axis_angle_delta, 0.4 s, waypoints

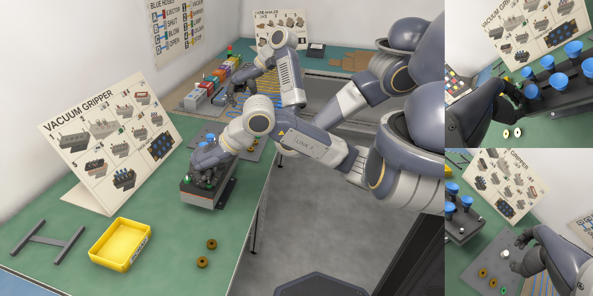R 491 -248 993, 0 0 -100, 98 21 1, 32, tips 15 23 124, 24 70 125, 7 70 126, -10 40 66, -21 39 60. L 454 91 930, -1 0 -100, -96 -27 0, 7, tips 15 -34 124, 24 -55 125, 6 -57 126, -10 -40 61, -21 -39 55. Base. Camera 210 572 1411, 32 -75 -57, -92 -40 0

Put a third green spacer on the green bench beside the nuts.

right position: 0.0 0.0 0.0; rotation: -0.95 -0.31 0.02 0.1; gripper: 3.2; thumb: -0.1 0.1 0.0; index: 0.0 0.0 0.0; middle: 0.0 0.0 0.0; ring: 0.0 0.0 0.0; little: 0.0 0.0 0.0
left position: 0.0 0.0 1.6; gripper: 0.0; thumb: 0.0 -0.5 -0.1; index: -0.1 0.3 -0.1; middle: 0.0 0.4 -0.2; ring: 0.0 -0.1 -0.2; little: 0.0 -0.1 -0.1
base: 0.0 0.0 0.0
